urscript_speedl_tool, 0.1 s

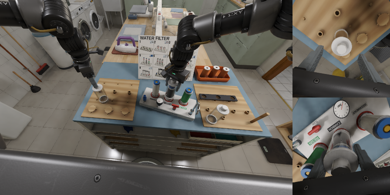R 146 434 400, 1 100 0, -77 1 64, 56. L -279 396 409, 0 100 0, 42 0 -91, 77. Camera 1467, 0 80 60, 100 0 0

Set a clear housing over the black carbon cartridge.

speedl(in_tool([-0.008, 0.008, 0.008, 0.00, 0.00, 0.00]), a=5) # right
rq_move(149) # right
speedl(in_tool([0.000, 0.000, 0.000, 0.00, 0.00, 0.00]), a=5) # left
rq_move(77) # left
